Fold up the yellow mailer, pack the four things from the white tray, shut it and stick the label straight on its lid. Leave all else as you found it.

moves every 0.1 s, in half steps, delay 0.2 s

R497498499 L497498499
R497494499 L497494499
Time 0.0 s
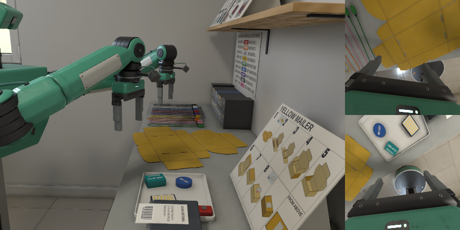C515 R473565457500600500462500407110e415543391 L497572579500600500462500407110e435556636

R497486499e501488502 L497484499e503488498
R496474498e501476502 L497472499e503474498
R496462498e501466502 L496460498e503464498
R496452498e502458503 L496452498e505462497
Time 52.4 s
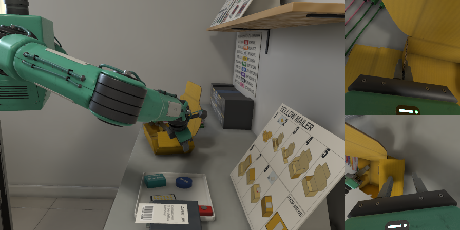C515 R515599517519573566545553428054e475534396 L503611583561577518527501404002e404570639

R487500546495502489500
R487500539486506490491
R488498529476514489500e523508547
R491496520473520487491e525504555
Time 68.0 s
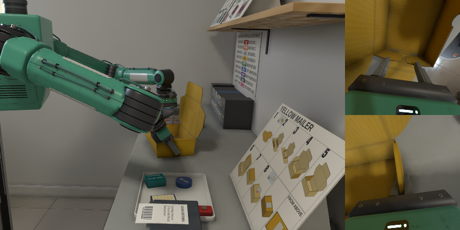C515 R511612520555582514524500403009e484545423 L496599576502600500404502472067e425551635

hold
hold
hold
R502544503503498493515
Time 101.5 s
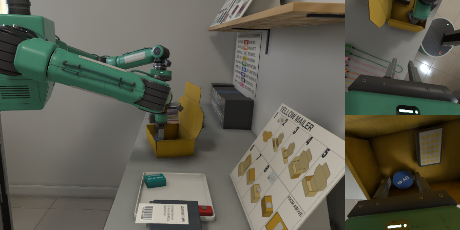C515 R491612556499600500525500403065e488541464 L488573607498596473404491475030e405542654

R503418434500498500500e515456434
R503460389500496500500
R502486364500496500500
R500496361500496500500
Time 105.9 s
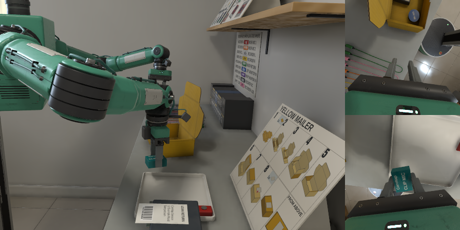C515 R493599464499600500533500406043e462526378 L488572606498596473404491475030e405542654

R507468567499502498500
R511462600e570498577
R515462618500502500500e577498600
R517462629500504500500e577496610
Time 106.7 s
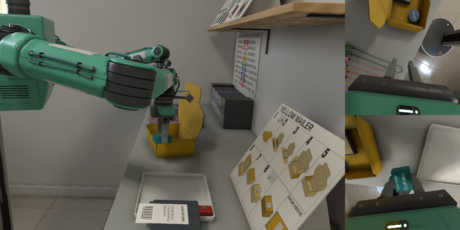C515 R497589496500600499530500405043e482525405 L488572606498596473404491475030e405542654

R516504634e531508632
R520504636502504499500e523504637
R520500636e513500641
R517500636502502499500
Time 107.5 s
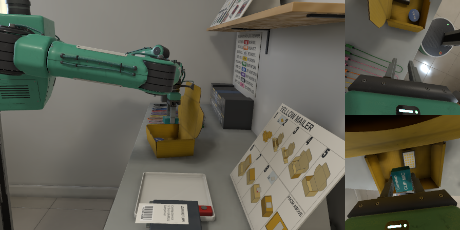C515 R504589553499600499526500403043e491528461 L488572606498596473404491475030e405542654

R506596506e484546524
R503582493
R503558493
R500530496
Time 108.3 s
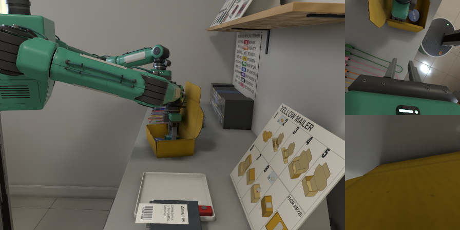C515 R506614563500600500525500403043e486541474 L488572606498596473404491475030e405542654

R500498496
hold
hold
R498498497
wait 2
R498498497500500500515
R500490496500500500513
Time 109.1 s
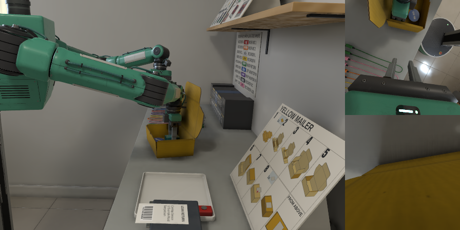C515 R506614563500600500525500403043e486541473 L488572606498596473404491475030e405542654

R501462497
R502428496
R503400486e516448485
R505392466500502500500
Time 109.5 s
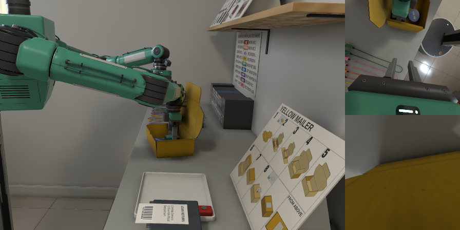C515 R507609563500600500525500403056e487537472 L488572606498596473404491475030e405542654

R510422425500504500500
R515464382500506500497
R516490357500506500507e509494371
R514498357500508500500e500492372
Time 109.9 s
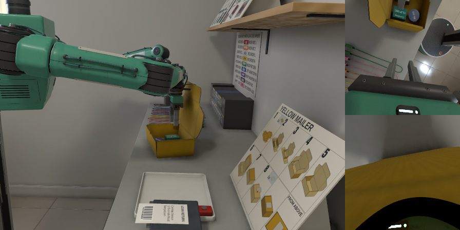C515 R508592555500600500524500403056e490529463 L488572607498596472404491475030e405542654

R516502360498508501500e489496374
R516504360499506503500e482500381
R513502359499506503500e474494379
R510502359500508500497
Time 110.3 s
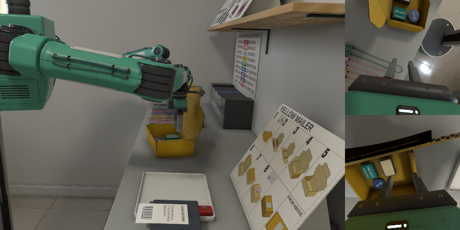C515 R512591523500600500519500402053e489528429 L488572606498596473404491475030e405542654

R513500359500508500507
R515502358498506501500
R516502360498506501500e448486398
R513504359500506500500
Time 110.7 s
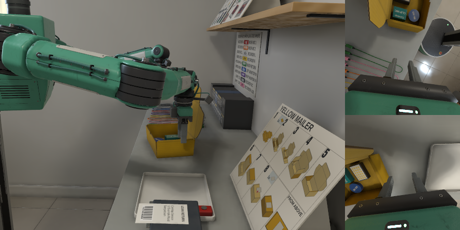C515 R515591493500600501513501401050e481527403 L488572606498596473404491475030e405542654

R514504361500508500500
R512506362498508501496
R512504365498506501500
R512504365499506498500e439486437
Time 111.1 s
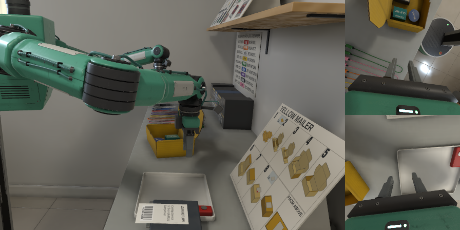C515 R519592467500600501509501400050e471524388 L488572606498596473404491475030e405542654

R511506368499506498500e441484445
R510506373500506500500e448488455
R508508393500506500500e457492466
R508508415500506500503
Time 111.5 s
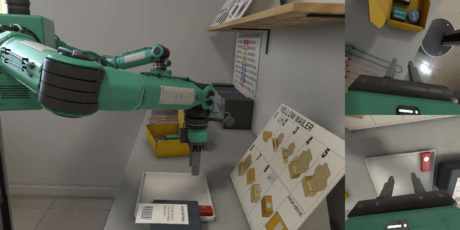C515 R522594439500600500505500400046e457522373 L488572606498596473404491475030e405542654

R502504451
R499500484497500499496
hold
hold
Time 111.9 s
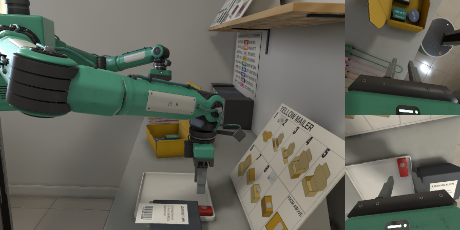C515 R523596420500600501501501400049e449520367 L488572606498596473404491475030e405542654

hold
hold
hold
hold
R499496503
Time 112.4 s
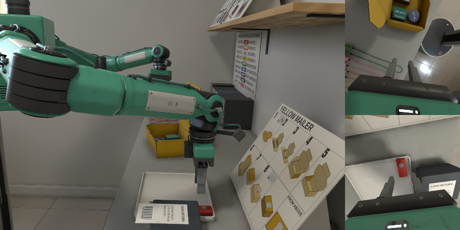C515 R523596421500600500502500400045e449520367 L488572606498596473404491475030e405542654

R499496506
hold
hold
R497498499
hold
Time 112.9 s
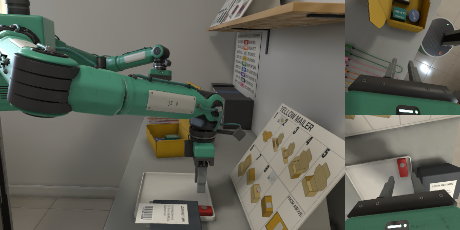C515 R524595421500600500502500400045e450520367 L488572606498596473404491475030e405542654

R497506502
R496524505500502500500
R497540507
R496550505500502500500
R498550504
R498546504
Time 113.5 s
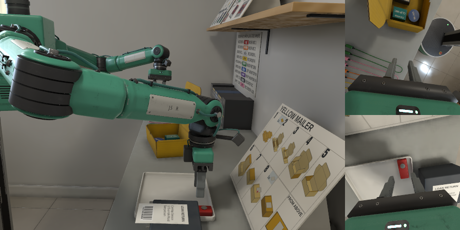C515 R523600422500600500501500400045e450522368 L488572606498596473404491475030e405542654

R498540504
R498530501
R500518500
hold
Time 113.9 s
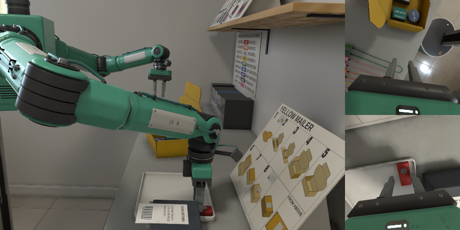C515 R523612423500600500500500400045e452526370 L488572606498596473404491475030e405542654

R497500499
R497498499500500500460
R498498501500500500460
R498498501500500500460
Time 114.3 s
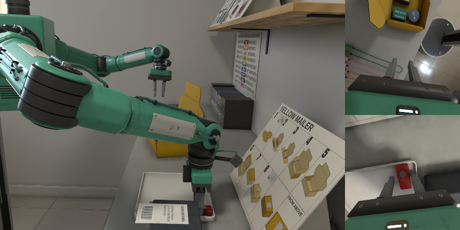C515 R523613422500600500500500400045e453526370 L488572606498596473404491475030e405542654

R498498501500500500490
R498496501500500500490
R498484501500500500490
R498468501
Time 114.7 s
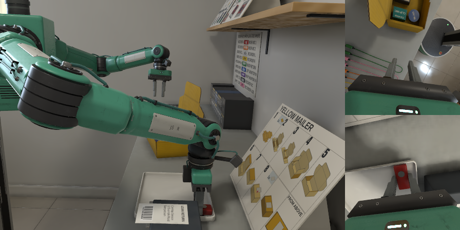C515 R523613422500600500500500400031e453526370 L488572606498596473404491475030e405542654

R496452505
R495442510
R495440515e502482499
R495448518e507484503
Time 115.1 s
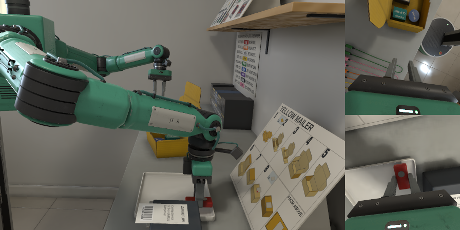C515 R523606423500600500500500400031e452525369 L488572606498596473404491475030e405542654

R497468514
hold
hold
hold
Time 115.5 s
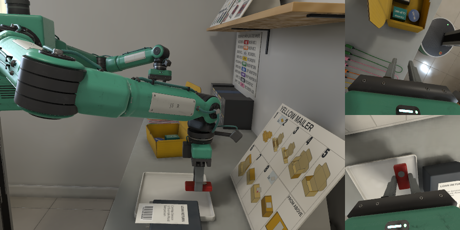C515 R523598426500600500500500400031e452522369 L488572606498596473404491475030e405542654

R490488532
R482476568502496499500
R478466597499492498500
R477462609500492500500
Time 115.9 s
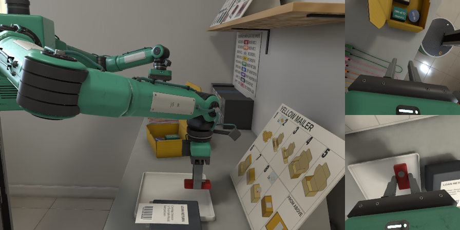C515 R522597430500600500500500400031e452522369 L488572606498596473404491475030e405542654

R475464618500492500500e553500547
R474468616500492500500e559496555
R473474619500492500500e561500563
R475482622501492502500e564510575
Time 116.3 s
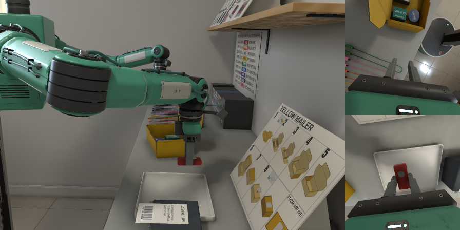C515 R516589456500600500507500400031e464522380 L488572606498596473404491475030e405542654

R476488626501490502500e564510583
R473496626500490500500e562512591
R470500625502490499500e557510594
R467504625502492499500
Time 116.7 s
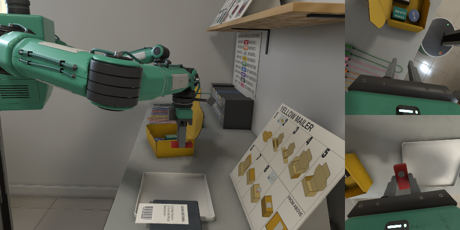C515 R512587479499600500513500401031e474523391 L488572606498596473404491475030e405542654

R469502623502492499500
R472500621500492500500
R474498623500490500500e536508614
R476506619502490499500e528508612
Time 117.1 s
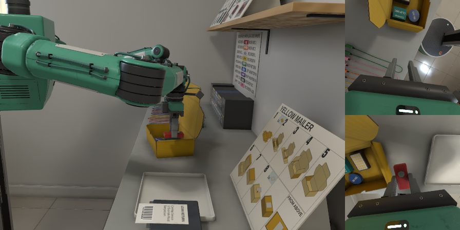C515 R506588505500600500519500402031e485526412 L488572606498596473404491475030e405542654

R480542593502494499500e514528590
R485580559e502548563
R493596526502498499500e495550534
R499588506
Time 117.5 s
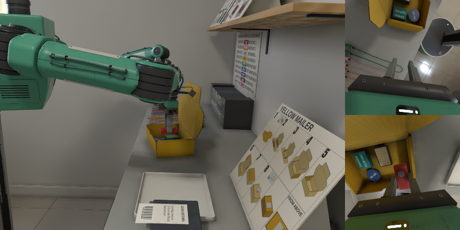C515 R501593528500600499524500403031e490529434 L488572607498596473404491475030e405542654

R500570493
R498550494
R498526497
R498508497
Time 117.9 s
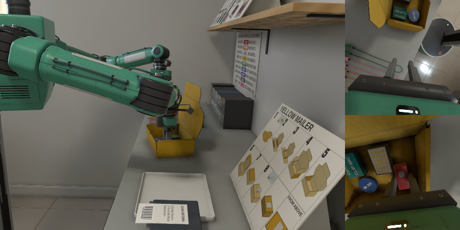C515 R501610530500600500525500403031e489538439 L488572606498596473404491475030e405542654

hold
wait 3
R498498497
R500498496
hold
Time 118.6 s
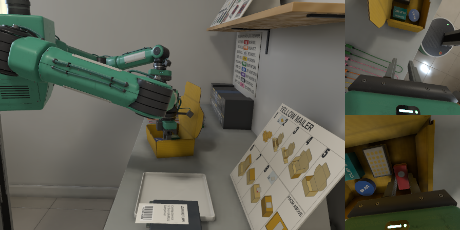C515 R501613530500600500525500403031e489540439 L488572606498596473404491475030e405542654

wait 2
R498500497500500500514
R496496498500500500513
R496468498
R497434499
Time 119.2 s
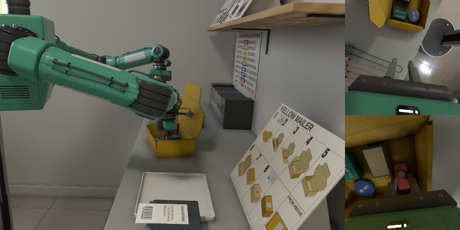C515 R501613529500600500525500403031e488540438 L488572606498596473404491475030e405542654

R500402496500498500500e511448491
R503388493503492501512
R514402482504474500500
R521428470506456498500
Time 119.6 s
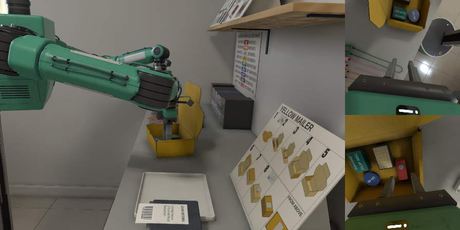C515 R501598529500600500526500403043e490534437 L488572606498596473404491475030e405542654

R526448462507446500500
R527454460507444500497
R528460461509444499507
R526464467509446499500e492484460
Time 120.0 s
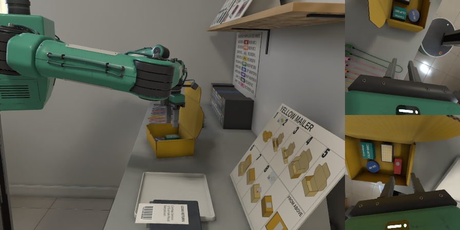C515 R505583523499600505555505417040e490526430 L488572606498596473404491475030e405542654

R526466470509446499500e494484471
R527468471511446498496e493490474
R531468474512446500500e493496478
R532468475512444500494e493494478
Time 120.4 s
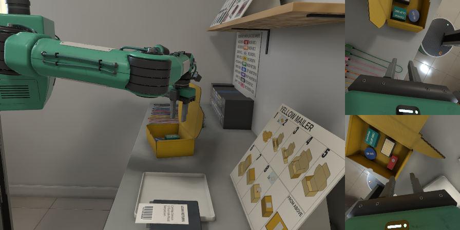C515 R511576516497599511583509446040e488522421 L488572606498596473404491475030e405542654

R532470475513444499500
R531470474513446499500
R530472472513448499500
R526474474512448500496
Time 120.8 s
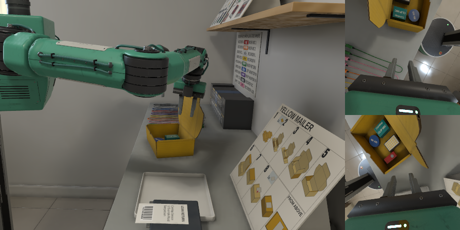C515 R519569511490598519599512489034e486521415 L488572606498596473404491475030e405542654

R522476479509456499500
R515478483509466499500
R508486490506480498500
hold
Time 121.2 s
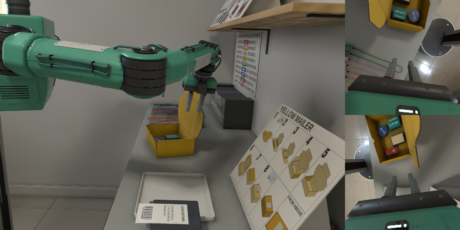C515 R524565507484596522597512519030e486521414 L488572606498596473404491475030e405542654

hold
hold
hold
hold
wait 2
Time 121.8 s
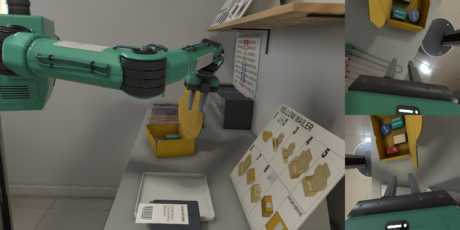C515 R525564506483596523596511525030e486521414 L488572606498596473404491475030e405542654

R511500514 L522490482
R526500531500502500500e517492546 L547482466
R539504544498504501500 L566478451
R542510544499504498500 L573476447499500503500
R526526538 L572470445
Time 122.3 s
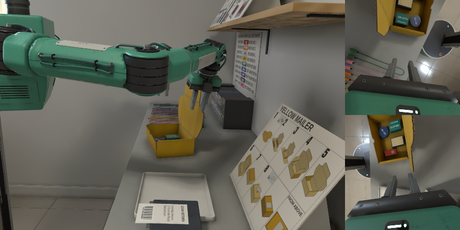C515 R529564510483596523596511524030e487520418 L495570602498596473404491475030e410542651

R509538525500502500500 L567472448
R495538515500502500500 L555494449500498500500
R494530509 L546520452
R494518506 L525536465
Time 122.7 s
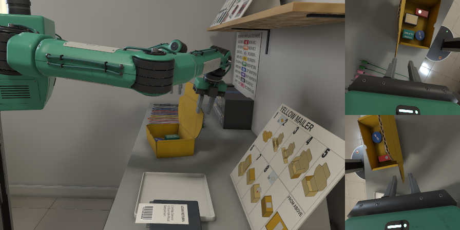C515 R534570517483596522597512522030e490522428 L510565591497596472404489475030e426538640

R497506502502500499480 L509538480502500499480
L497524492
hold
hold
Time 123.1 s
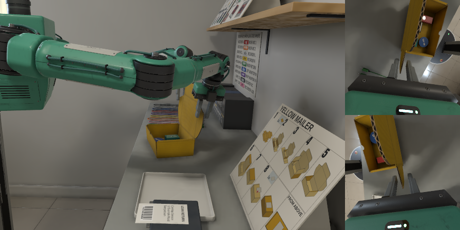C515 R533574518484596523597511522017e490524428 L515573585496596473404489474011e432540633

R497498499500500500490 L498500501499500498490
hold
R497498499498504501500 L497498499500496500500
R492498498497522499500 L493498497503476501500
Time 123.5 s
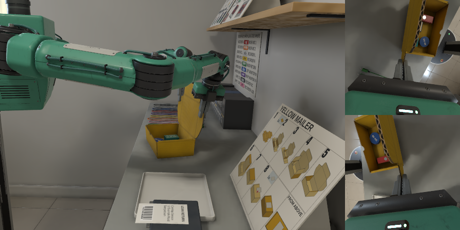C515 R533573518484596523597511522002e490524428 L515573585497596472404490474002e432541633

R485498498494544499500 L487496494504456500500e487504513
R477496501493562497500 L480496491507438500500e481504519
R475496502493572497500e497488481 L478494488507428500500e482508516
R473496505493578497500e499488491 L478494483507422500500
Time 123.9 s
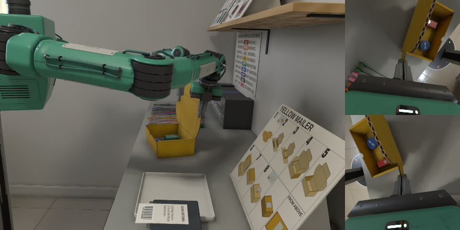C515 R531573518490597524599510500002e489524426 L514573584502597475412490454002e430542634

R473496510492582495500e501486497 L480496480508418497500
R471498514494584494500 L481498477507414496500
R470498516496584493500 L482498476507414493500
R470500519500580488500 L483500473507420489500
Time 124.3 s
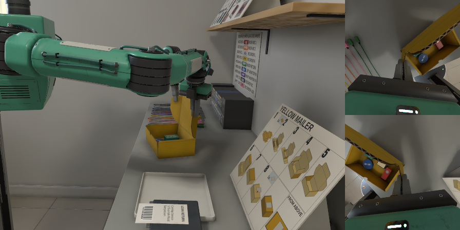C515 R525573520510598519579504439002e489521421 L509572580517598488459496409002e426545638

R470502519502574485500 L480502472505426485500
R467504516507564481500 L478506473503434479500
R467508511509552477500 L480510475502446473500
R465512505512536471500e499514503 L476514477503462467500
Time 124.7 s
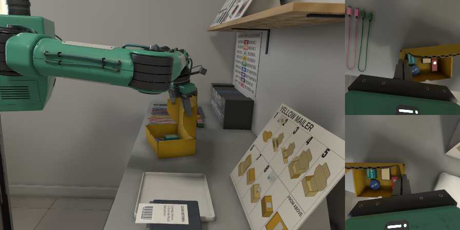C515 R521573523527596511540499409002e489520424 L506573576528596503508501400002e426548636

R469512500512522471500e498510497 L473516479505478466500
R478508499507510481500e499508498 L480512484502490477500
L492506491
hold
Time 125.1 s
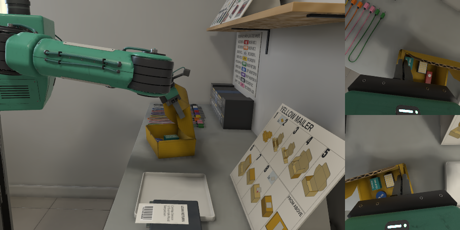C515 R515576523548587510517502401002e489522425 L501575572547587515533498406002e423553635

hold
R483510499504498483500 L487516494505502482500
R469520496508498467500 L474528493509502466500
R464526495508498464500 L468534494510502463500
